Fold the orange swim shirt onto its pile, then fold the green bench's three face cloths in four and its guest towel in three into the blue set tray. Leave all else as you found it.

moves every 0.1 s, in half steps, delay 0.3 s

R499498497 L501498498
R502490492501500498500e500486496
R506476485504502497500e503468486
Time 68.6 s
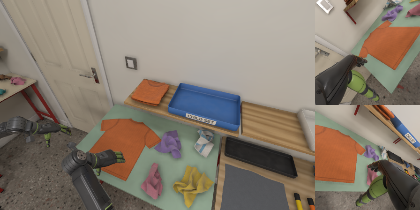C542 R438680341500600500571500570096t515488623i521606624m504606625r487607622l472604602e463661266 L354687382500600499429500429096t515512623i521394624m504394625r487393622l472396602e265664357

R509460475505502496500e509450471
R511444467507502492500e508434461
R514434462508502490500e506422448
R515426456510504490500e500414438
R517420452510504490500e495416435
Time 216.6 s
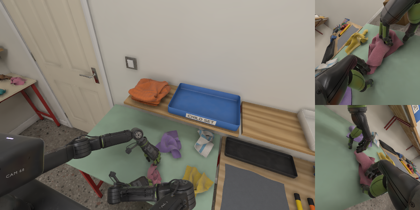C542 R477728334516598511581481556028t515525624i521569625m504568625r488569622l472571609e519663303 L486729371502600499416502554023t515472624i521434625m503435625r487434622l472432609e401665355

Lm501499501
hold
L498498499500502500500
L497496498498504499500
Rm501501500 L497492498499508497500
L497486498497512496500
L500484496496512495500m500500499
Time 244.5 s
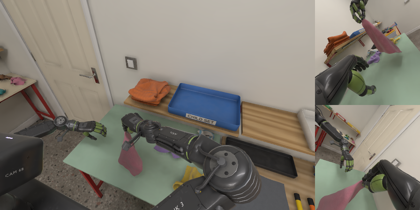C542 R459645368471590532439457566000t516537625i523549625m503551626r487547621l472549609e533580286 L408694392550586502414550497060t515491624i521416625m504416625r488415621l473413609e313651340

hold
hold
hold
hold
hold
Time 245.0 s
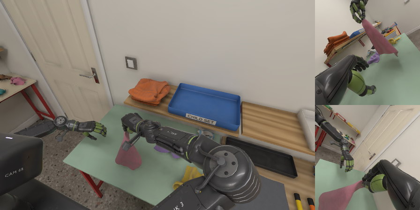C542 R459645368471590532439457566000t516537625i523549625m503551626r487547621l472549609e533580286 L408694392550586502414550497060t515491624i521416625m504416625r488415621l473413609e313651340

hold
hold
hold
hold
hold
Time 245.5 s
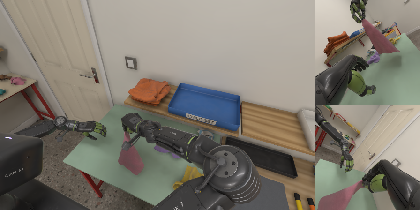C542 R459645368471590532439457566000t516537625i523549625m503551626r487547621l472549609e533580286 L408694392550586502414550497060t515491624i521416625m504416625r488415621l473413609e313651340

hold
hold
hold
hold
hold
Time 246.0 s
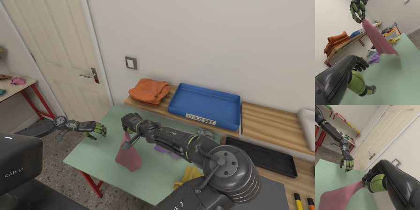C542 R459645368471590532439457566000t516537625i523549625m503551626r487547621l472549609e533580286 L408694393550586502414550497060t515491624i521416625m504416625r488415621l473413609e313651340

hold
hold
hold
hold
hold
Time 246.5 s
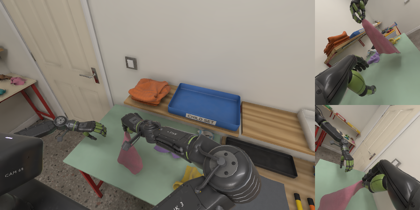C542 R459645368471590532439457566000t516537625i523549625m503551626r487547621l472549609e533580286 L408694393550586502414550497060t515491624i521416625m504416625r488415621l473413609e313651340

hold
hold
hold
hold
hold
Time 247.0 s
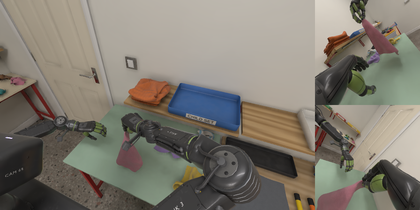C542 R459645368471590532439457566000t516537625i523549625m503551626r487547621l472549609e533580286 L408694392550586502414550497060t515491624i521416625m504416625r488415621l473413609e313651340

hold
hold
hold
hold
hold
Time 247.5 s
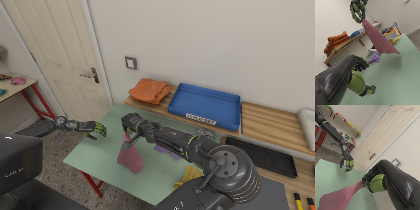C542 R459645368471590532439457566000t516537625i523549625m503551626r487547621l472549609e533580286 L408694392550586502414550497060t515491624i521416625m504416625r488415621l473413609e313651340

hold
hold
hold
hold
hold
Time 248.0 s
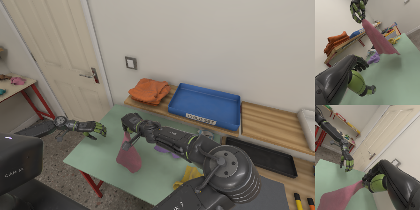C542 R459645368471590532439457566000t516537625i523549625m503551626r487547621l472549609e533580286 L408694393550586502414550497060t515491624i521416625m504416625r488415621l473413609e313651340

hold
hold
hold
hold
hold
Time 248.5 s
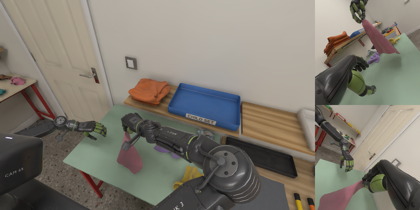C542 R459645368471590532439457566000t516537625i523549625m503551626r487547621l472549609e533580286 L408694393550586502414550497060t515491624i521416625m504416625r488415621l473413609e313651340

hold
hold
hold
hold
hold
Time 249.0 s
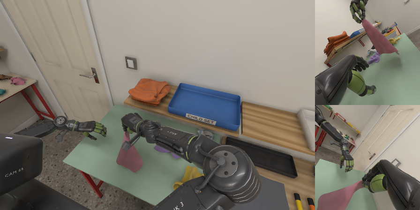C542 R459645368471590532439457566000t516537625i523549625m503551626r487547621l472549609e533580286 L408694392550586502414550497060t515491624i521416625m504416625r488415621l473413609e313651340

hold
hold
hold
hold
hold
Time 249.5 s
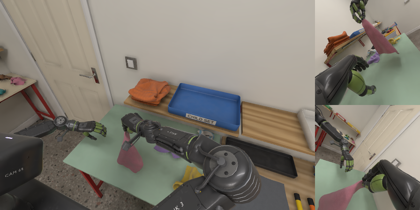C542 R459645368471590532439457566000t516537625i523549625m503551626r487547621l472549609e533580286 L408694392550586502414550497060t515491624i521416625m504416625r488415621l473413609e313651340

hold
hold
hold
hold
hold
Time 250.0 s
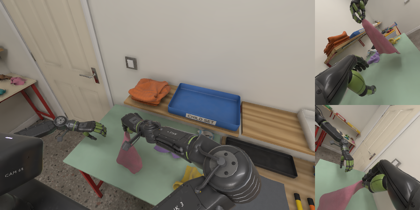C542 R459645368471590532439457566000t516537625i523549625m503551626r487547621l472549609e533580286 L408694392550586502414550497060t515491624i521416625m504416625r488415621l473413609e313651340

hold
hold
R502498497500498500500 L505496496496500503500t500496500i500504500m500504500r500504500l500504500
R502498497500494500500 L509496496492500502500t500487500i500512500m500512500r500512500l500512500
R503498495500490500500 L515494494488500505500i500512500m500512500r500512500l500512500
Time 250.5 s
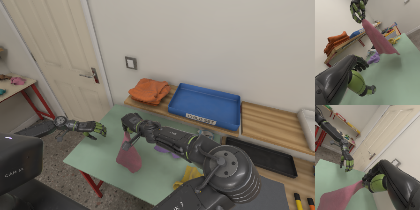C542 R459645368471590532439457566000t516537625i523549625m503551626r487547621l472549609e533580286 L408694392550587502414550496060t515491624i521416625m504416625r488415621l473413609e313651340

R502498492500486500500 L517492494483500506500t500489500i500510500m500507500r500511500l500510500
R502496492500484500500 L520490493480502507500t501495499i500503500m500501499
R499496493500482500500 L522492494477502508500t500499500i500503500m500503500
R499498493500482500500 L524492493477502508500t500495499i500503500m500503500
R500498491500482500500 L524492493477502508500t501485496i500508498m500506499
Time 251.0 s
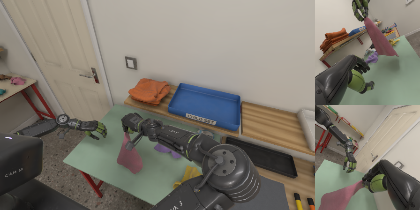C542 R459645367468591528431458559000t516537625i523549625m503551626r487547621l472549609e532579286 L412693391545588489411544490033t515476624i521429625m504428625r488430622l473428609e316652343

R502498492500482500500 L523492492476502510500t500497500i500502500m500501500
R500498491500480500500 L523490492476502510500t500505501i501498500
R500498491500482500500 L523490492479500509500i501496501
R500498491500482500500 L523492492477500508500
R500498491499482502500e505516512 L523494492477502508500
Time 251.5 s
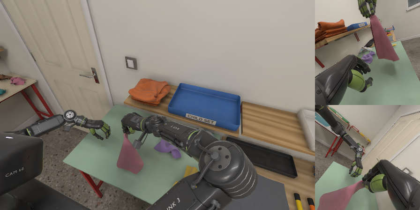C542 R459645366464591522422458546000t516537625i523549625m503551626r487547621l472549609e531578288 L418691389537587468407533483027t515473624i521432625m504431625r488431622l473428609e323653350

R499498493499480502500e508524514 L524492493477502508500
R501498494500480500500e508524514 L525492491477500508500
R502498492500480500500 L528492491478500506500
R500496491500478500500m501494497e502520517 L532492488478498506500
R499496493500476500500e501524519 L536492488477496503500
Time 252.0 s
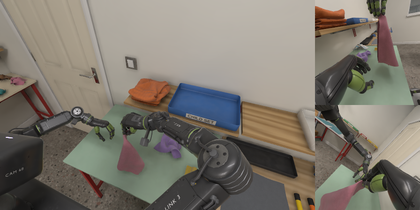C542 R459645364460591514415458531000t516537625i523549625m504550625r487547621l472549609e532582291 L424689386530581450405522478030t515476624i521431625m504431625r488431622l473428609e331653356

R499498493500476500500 L539492487477494503500
R500498491500476500500e496522523 L539494487477492503500e527504513
R500498491500476500500 L540492486477492501500e527502513
R499498493500476500500 L540492486477494501500
R499498493500474500500 L540494486477494503500
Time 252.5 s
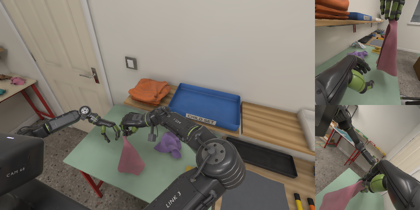C542 R459645362458591505410458512000t516537625i523549625m504550625r487547621l472549609e532587296 L434688383530569435406513469030t515476624i521431625m504431625r488431622l473428609e338655360

R499498493500474500500 L538494485477494503500
R499498493500478500500 L535494487478494502500
R499498493500480500500 L531494490483494502500
R499498493500484500500 L525494489486496501500
R498498495500488500500 L518496492490496501500
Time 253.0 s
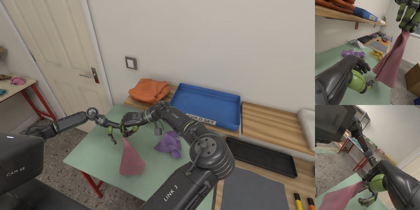C542 R459645361458591496410458491000t516537625i523549625m504550625r487547621l472549609e529590302 L444686379533555423407503463030t515476624i521431625m504431625r488431622l473428609e346657362

hold
hold
hold
hold
hold
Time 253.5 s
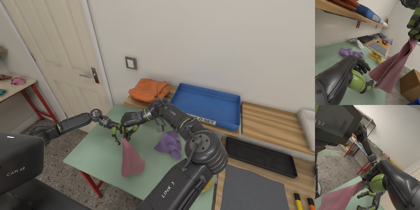C542 R458645360459591493411458485000t516537625i523549625m504550625r487547621l472549609e527591305 L447685378534550421408500461030t515476624i521431625m504431625r488431622l473428609e348658362

hold
hold
hold
hold
hold
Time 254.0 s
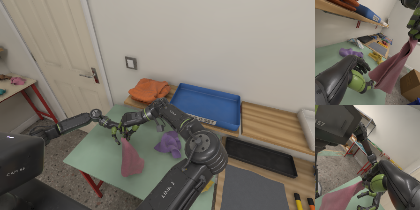C542 R458645360459591493411458485000t516537625i523549625m504550625r487547621l472549609e527591305 L447685378534551421408500461030t515476624i521431625m504431625r488431622l473428609e348658362

hold
hold
hold
hold
hold
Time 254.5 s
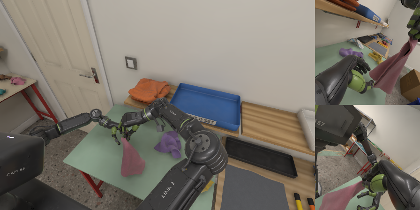C542 R458645360459591493411458485000t516537625i523549625m504550625r487547621l472549609e527591305 L447685378534551421408500461030t515476624i521431625m504431625r488431622l473428609e348658362

hold
hold
hold
hold
hold
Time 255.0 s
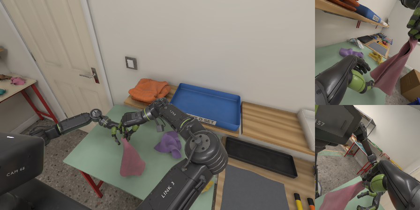C542 R458645360459591493411458485000t516537625i523549625m504550625r487547621l472549609e527591305 L447685378534551421408500461030t515476624i521431625m504431625r488431622l473428609e348658362

hold
hold
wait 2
L503494495
L507490492
L509486489
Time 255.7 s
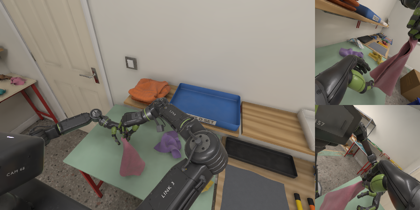C542 R458645360459591493411458485000t516537625i523549625m504550625r487547621l472549609e527591305 L447685378534551421408500461030t515476624i521431625m504431625r488431622l473428609e348658362

L510482487498502499500
L511478485
L511476484
L512476482
L512478482
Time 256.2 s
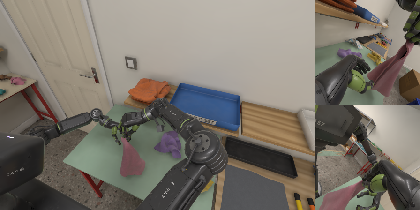C542 R458645360459591493411458485000t516537625i523549625m504550625r487547621l472549609e527591305 L449682376533550420408500461030t515476624i521431625m504431625r488431622l473428609e348657363

L512480482
L513484480
L516492479
L517502482
L517510491
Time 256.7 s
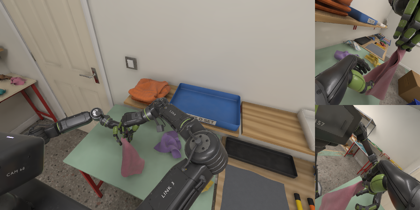C542 R458645360459591493411458485000t516537625i523549625m504550625r487547621l472549609e527591305 L452677371533550420408500461030t515476624i521431625m504431625r488431622l473428609e348656363

L516516500
L517520503e520504505
L517522503
L514520503
L512518502
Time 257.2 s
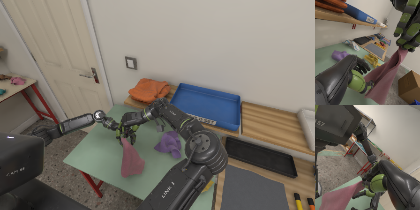C542 R458645360459591493411458485000t516537625i523549625m504550625r487547621l472549609e527591305 L458681370533549420408500462030t515476624i521431625m504431625r488431622l473428609e352658364

L509512500
L504508500
L503504499
L501500498
hold
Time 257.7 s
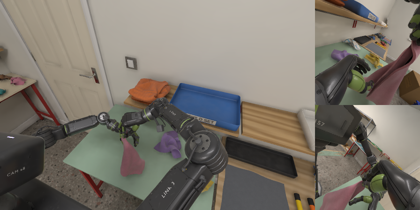C542 R458645360459591493411458485000t516537625i523549625m504550625r487547621l472549609e527591305 L460685371533550420408500462030t515476624i521431625m504431625r488431622l473428609e356659364

hold
hold
hold
L498498499
hold
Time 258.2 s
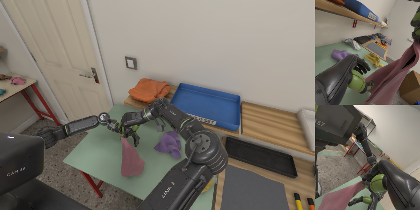C542 R458645360459591493411458485000t516537625i523549625m504550625r487547621l472549609e527591305 L460685371533550420408500461030t515476624i521431625m504431625r488431622l473428609e356660364

hold
hold
hold
hold
hold
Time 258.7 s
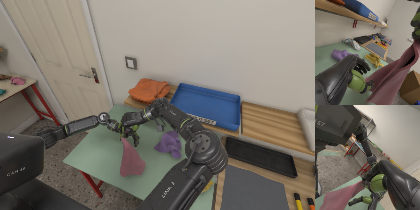C542 R458645360459591493411458485000t516537625i523549625m504550625r487547621l472549609e527591305 L460685371533550420408500461030t515476624i521431625m504431625r488431622l473428609e356660364

hold
hold
hold
hold
hold
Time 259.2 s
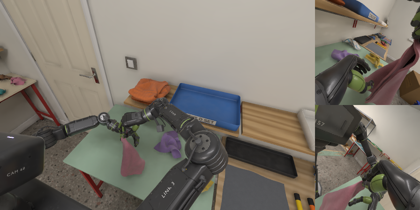C542 R458645360459591493411458485000t516537625i523549625m504550625r487547621l472549609e527591305 L460685371533550420408500461030t515476624i521431625m504431625r488431622l473428609e356660364

hold
hold
hold
hold
hold
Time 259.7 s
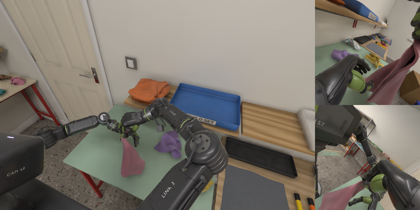C542 R458645360459591493411458485000t516537625i523549625m504550625r487547621l472549609e527591305 L460685371533550420408500461030t515476624i521431625m504431625r488431622l473428609e356660364

hold
hold
hold
hold
hold
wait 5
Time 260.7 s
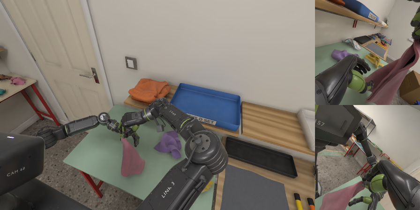C542 R458645360459591493411458485000t516537625i523549625m504550625r487547621l472549609e527591305 L460685371533550420408500461030t515476624i521431625m504431625r488431622l473428609e356660364

hold
hold
L495490502
L492484507
L487476511
L483472514
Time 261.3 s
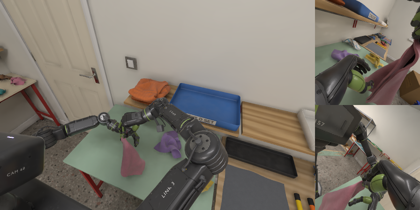C542 R458645360458591493411458485000t516537625i523549625m504550625r487547621l472549609e527591305 L459684372533550420408500461030t515476624i521431625m504431625r488431622l473428609e355659364

L484464512498500499500
L487458507493500496500
L492454498490500494500
L495452493487500495500
L496450491485502494500
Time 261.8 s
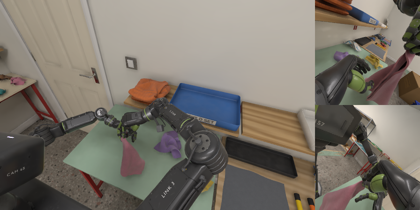C542 R458645360459591493411458485000t516537625i523549625m504550625r487547621l472549609e527591305 L456675375535546418408500461030t515476624i521431625m504431625r488431622l473428609e353656365

L498452492485500494500e498490503
L499454490485500494500
L500454488488500493500
L504460481493500496500
L508468477
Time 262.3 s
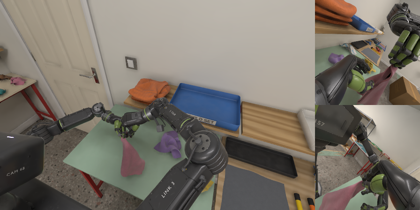C542 R458645360458591493411458485000t516537625i523549625m504550625r487547621l472549609e527591305 L455664373536534413408500461030t515476624i521431625m504431625r488431622l473428609e352654365

L512474479
L509482484
L506490490
hold
L499498497
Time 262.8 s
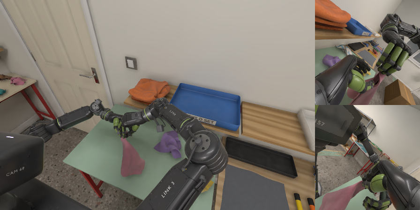C542 R458645360459591493411458485000t516537625i523549625m504550625r487547621l472549609e527591305 L457656369537531412408500461030t515476624i521431625m504431625r488431622l473428609e351653366

hold
L499498497
L502498492
L507500488
L510502483
L512504479
L513506477
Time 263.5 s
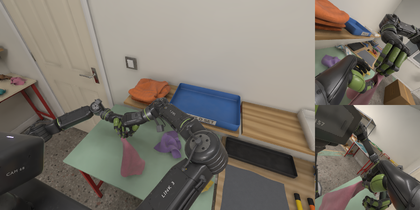C542 R458645360459591493411458485000t516537625i523549625m504550625r487547621l472549609e527591305 L458656367537531412408500461030t515476624i521431625m504431625r488431622l473428609e351653365

L514510476
L513514480500498500500
L511518485500496500500
L506522494503492502500
L502526501505488503500e486500497
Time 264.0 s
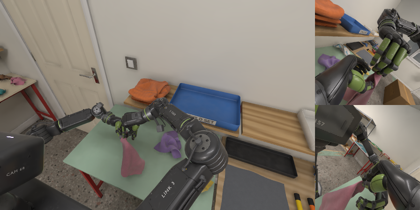C542 R458645360459591493411458485000t516537625i523549625m504550625r487547621l472549609e527591305 L461658362537531412408500461030t515476624i521431625m504431625r488431622l473428609e352655365

L500526504503486502500
L498526503503484502500
L496526503505482503500
L494528503507482504500
L494528503507482504500
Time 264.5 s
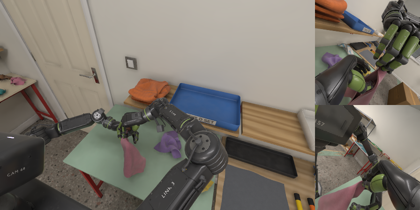C542 R458645360459591493411458485000t516537625i523549625m504550625r487547621l472549609e527591305 L462665363544534417412500453030t515476624i521431625m504431625r488431622l473428609e348657363

L493526505505482503500
L494524503504484505500
L496520503504484505500
L496516503503488502500
L497510501503492502500
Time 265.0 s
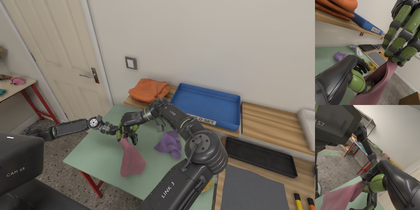C542 R458645360459591493411458485000t516537625i523549625m504550625r487547621l472549609e527591305 L461673365557539427421500439030t515476624i521431625m504431625r488431622l473428609e342656361

L498504499502496501500
hold
hold
hold
hold
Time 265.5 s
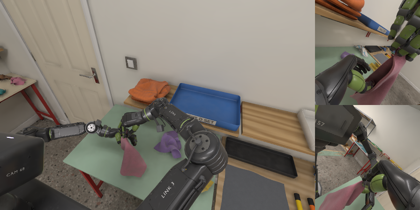C542 R458645360459591493411458485000t516537625i523549625m504550625r487547621l472549609e527591305 L461676366561542433426500432030t515476624i521431625m504431625r488431622l473428609e340655360

hold
hold
hold
hold
hold
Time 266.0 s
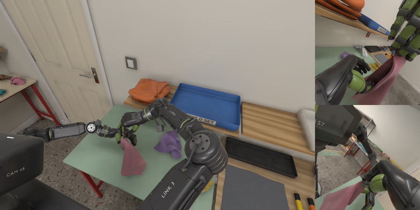C542 R458645360459591493411458485000t516537625i523549625m504550625r487547621l472549609e527591305 L461676366561542433426500432030t515476624i521431625m504431625r488431622l473428609e340655360

hold
hold
hold
hold
hold
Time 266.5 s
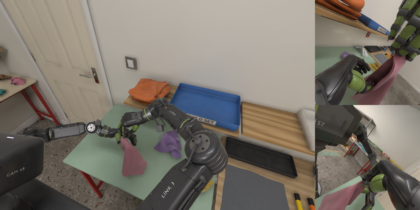C542 R458645360459591493411458485000t516537625i523549625m504550625r487547621l472549609e527591305 L461676366561542433426500432030t515476624i521431625m504431625r488431622l473428609e340655360

hold
hold
hold
hold
hold
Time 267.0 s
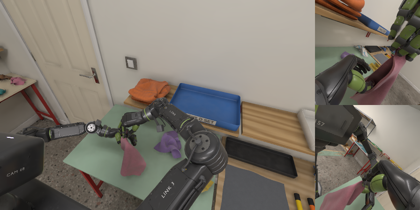C542 R458645360459591493411458485000t516537625i523549625m504550625r487547621l472549609e527591305 L461676366561542433426500432030t515476624i521431625m504431625r488431622l473428609e340655360

hold
hold
hold
hold
hold
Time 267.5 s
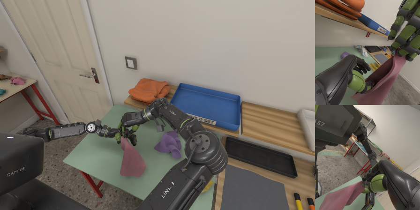C542 R458645360459591493411458485000t516537625i523549625m504550625r487547621l472549609e527591305 L461676366561542433426500432030t515476624i521431625m504431625r488431622l473428609e340655360

hold
L498508499502498501500
L497516501503496502500
L495526502503494504500
L494532503503492504500e495500497
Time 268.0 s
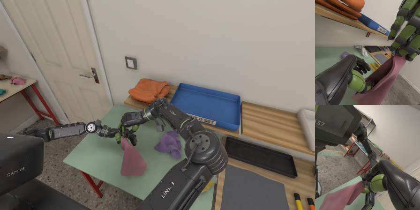C542 R458645360459591493411458485000t516537625i523549625m504550625r487547621l472549609e527591305 L461677366562542434427500432030t515476624i521431625m504431625r488431622l473428609e340655360

L493534505503490504500e495498497
L493534505504492505500e497500498
L493536505504494505500
L493534505503494502500
L494534503503494502500
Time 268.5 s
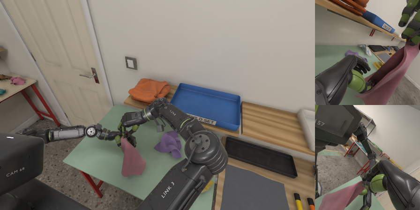C542 R458645360459591493411458485000t516537625i523549625m504550625r487547621l472549609e527591305 L459685367564546439431500427030t515476624i521431625m504431625r488431622l473428609e338655359

L494534503503494504500
L495528502503496504500
L497520501
L498510499
hold
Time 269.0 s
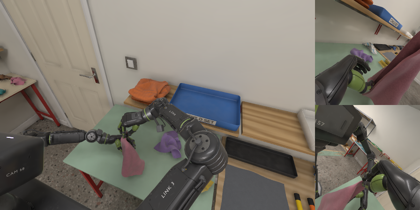C542 R458645360459591493411458485000t516537625i523549625m504550625r487547621l472549609e527591305 L457695369566549443435500424030t515476624i521431625m504431625r488431622l473428609e338658358

L499496497502500501500
hold
hold
L501498498
hold
